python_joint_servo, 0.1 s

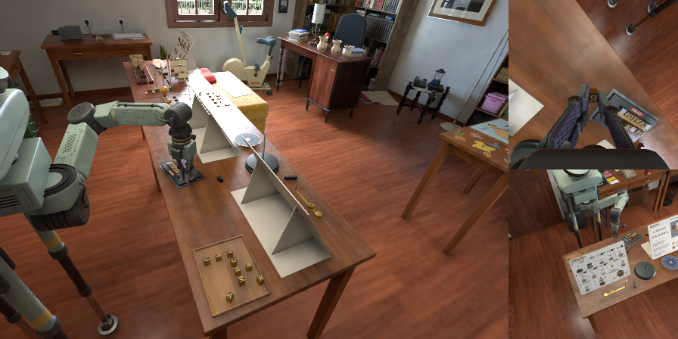R joints -82 103 70 120 -112 -100 89, 590 125 111, 0 0 -100, -74 67 0, 14. Torso joints 548. Base. Camera 457 -680 746, 37 71 -60, 90 -42 6
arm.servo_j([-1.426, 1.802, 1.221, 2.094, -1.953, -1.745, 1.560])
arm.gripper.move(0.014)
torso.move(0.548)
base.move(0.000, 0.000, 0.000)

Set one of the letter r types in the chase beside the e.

arm.servo_j([-1.491, 1.809, 1.247, 2.033, -1.927, -1.745, 1.865])
arm.gripper.move(0.010)
